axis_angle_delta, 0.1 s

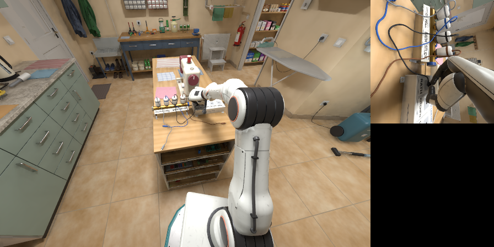R 807 187 75, 55 -21 -81, 35 94 0, 0, tips 25 53 154, 26 78 157, 9 62 95, -15 59 85, -30 57 77. Camera 21 169 686, 67 10 -74, 16 -99 0

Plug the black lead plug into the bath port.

position: 0.0 -0.3 0.8; rotation: 0.02 0.72 -0.69 3.6; thumb: 0.0 0.2 -0.1; index: 0.0 -0.2 -0.1; middle: 0.0 0.0 0.1; ring: 0.0 0.0 0.0; little: 0.1 0.0 0.0
